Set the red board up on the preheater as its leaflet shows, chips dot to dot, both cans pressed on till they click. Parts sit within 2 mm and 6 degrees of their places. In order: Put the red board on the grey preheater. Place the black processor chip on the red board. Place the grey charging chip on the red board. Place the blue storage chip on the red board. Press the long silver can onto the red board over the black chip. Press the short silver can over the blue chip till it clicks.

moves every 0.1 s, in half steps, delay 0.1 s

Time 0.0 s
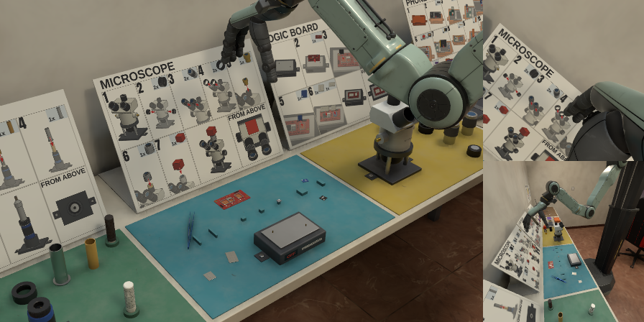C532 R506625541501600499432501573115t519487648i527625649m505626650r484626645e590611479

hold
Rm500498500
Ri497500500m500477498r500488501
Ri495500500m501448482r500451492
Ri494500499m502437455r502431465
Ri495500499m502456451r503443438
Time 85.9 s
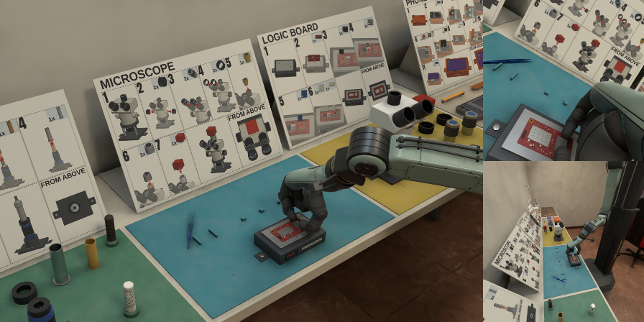C532 R531687482492599494447501585005t522538629i524572631m508553582r486549574e641626446

R500494500
R502492499t500502499i500498499m499500507r500499506
R509488499t501504498i501496498m500499506r500499505
R516488499t500502500i500498500m500500506r500500504
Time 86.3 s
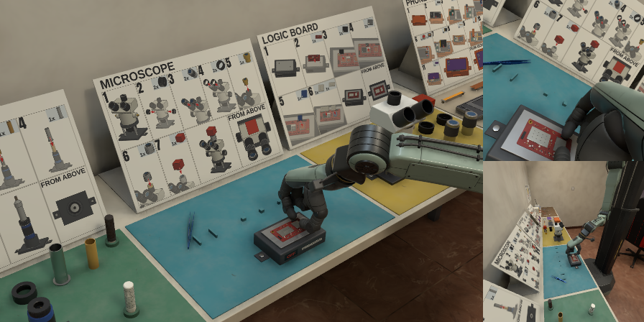C532 R532686482492599494447501585005t522538629i524572631m508553584r486549575e641626446

R519490500t500504501i500497501m500500502
R516494499i500496501r500500501
R509498499t500504500i501495500
R503498501t500504500i501494500
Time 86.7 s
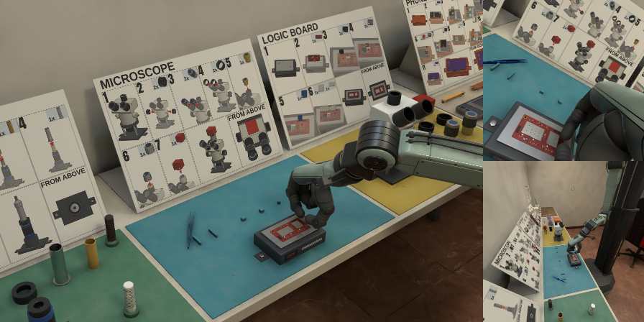C532 R535684482492599494447501585000t522542629i524568631m508552589r486549579e645625445

Rt500504500
R500500500t500504500
Rt500504500
Rt500501499i500498498
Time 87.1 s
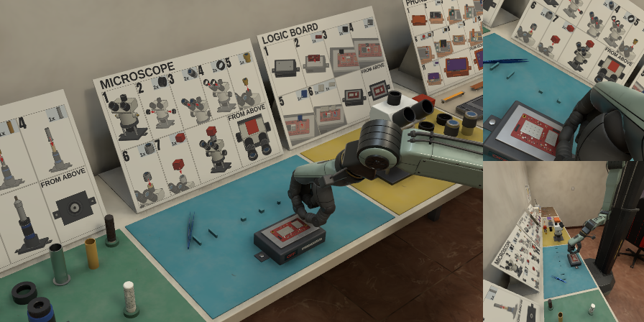C532 R536683482492599494447501585000t522547629i525563632m508552589r486548580e645625445

R499500498t501503498i501496497m500500498r500500498
R494506494t501505496i501494496m500500496r500500496
R487510491
R487510491m500500496r500500496
R491510494t501505498m500500496r500500497
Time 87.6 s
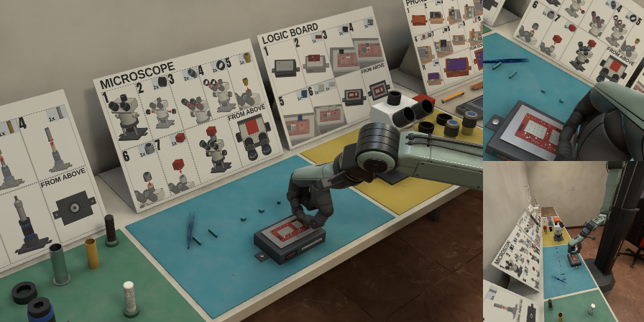C532 R534685481492599494447501585000t522547628i525562630m508552586r486548576e643625445

R496512498m500500496r500500497
R497510499m500500496r500501497
R500508500m500500496r500501497
Rm500500496r500501497
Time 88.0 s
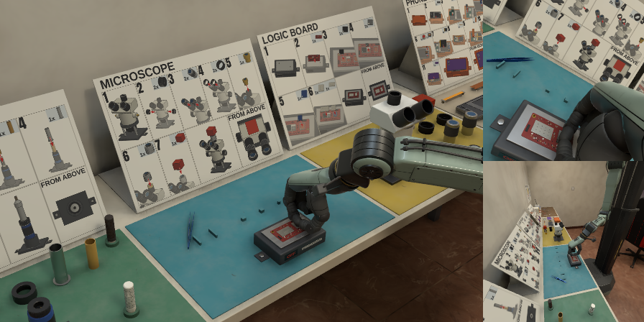C532 R533687480492599494447501585000t522548628i525562630m508553581r486549572e643626445

R500498500m500501497r500501497
R502492499m500501498
R504488502t501504498i501496498r500501498
R508488505t501505498m500501499r500501499
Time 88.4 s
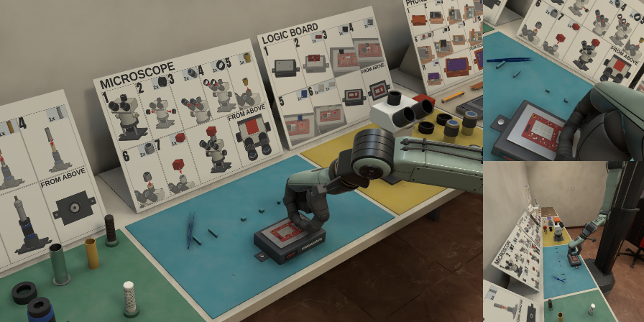C532 R533686480492599494447501585000t522548628i525562630m508554576r486550568e643625445

R511488507i501495498
R511490507r500501500
R509494506i501495497
R505496504
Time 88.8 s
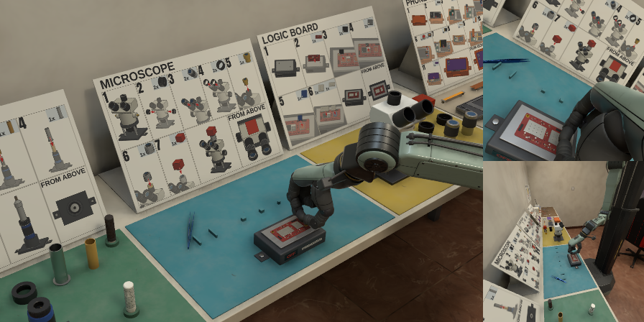C532 R535684482492599494447501585000t522547628i526562630m508554576r486552567e645625445

hold
hold
hold
R501478497t500503498i500498498m500499501r500499501
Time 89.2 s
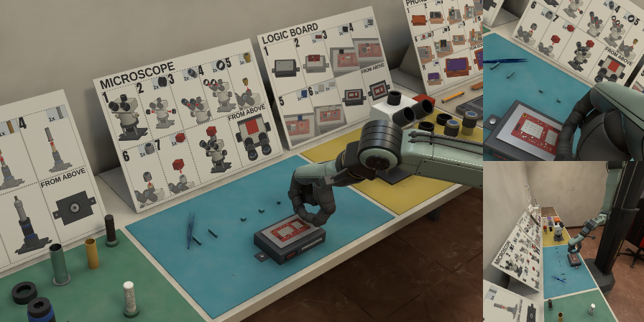C532 R536683482492599494447501585000t522548628i526561630m508554576r486552567e645625445

R503454493t500494500i499509500m500499506r500498505
R509438487t500486499i498516500m500501509r500499506
R514432482t500481502i497518500m500499511r500497509
R516434480i498516500m500499508r500498508
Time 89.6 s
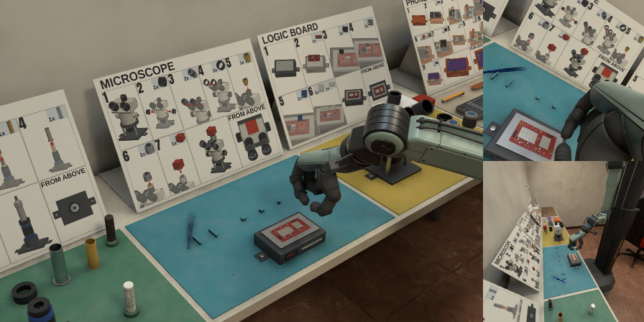C532 R538671479491599494447501585011t522535628i524577630m508554585r486549575e647625445

R514440484t500492501
R511452488t500497499
R508466490
R504482495
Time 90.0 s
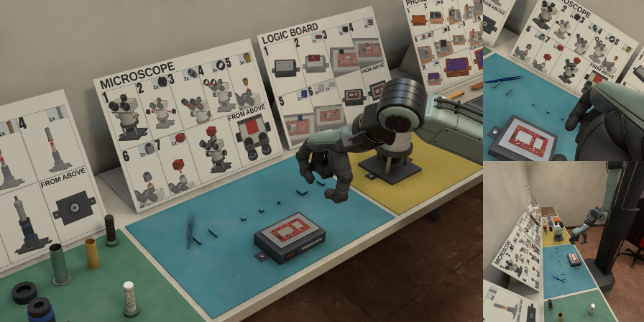C532 R540661477491599494447501585023t522527629i523586630m508553589r486548580e648625445

hold
hold
hold
hold
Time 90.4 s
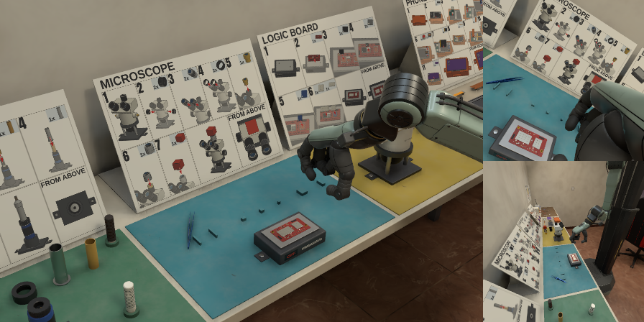C532 R540659476492599494447501585023t522527628i523586630m508553589r486548580e648625445

hold
hold
hold
hold
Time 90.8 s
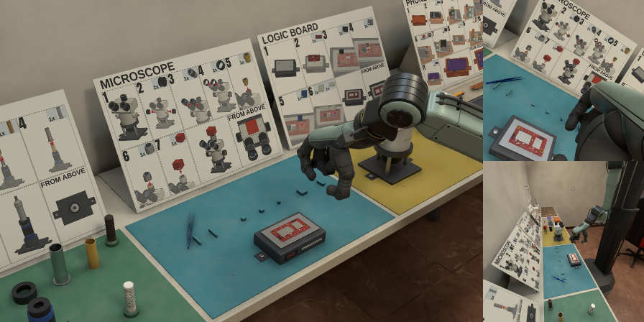C532 R540659476492599494447501585023t522527628i523586630m508553589r486548580e648625445

hold
hold
hold
hold
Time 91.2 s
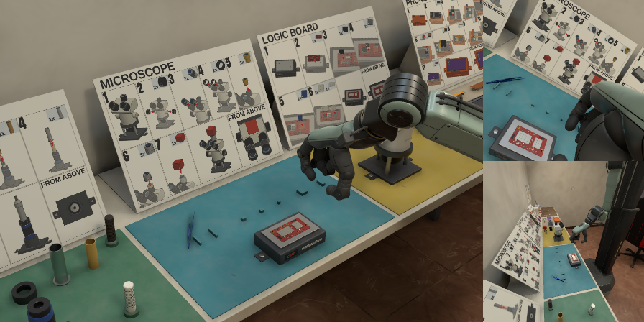C532 R540659476492599494447501585023t522527628i523586630m508553589r486548580e648625445

done
